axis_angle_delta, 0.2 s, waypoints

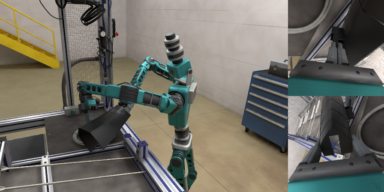R 317 323 161, -3 91 -41, 84 -20 -50, 85. L 424 474 142, -41 42 -81, -83 20 52, 6. Camera -155 1330 702, 30 -88 -37, -94 -33 3

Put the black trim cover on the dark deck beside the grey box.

right position: 2.6 -2.9 0.3; rotation: 0.20 -0.22 -0.96 5.3; gripper: 6.6
left position: 4.1 -3.7 1.0; rotation: 0.27 -0.22 -0.94 6.0; gripper: 0.5
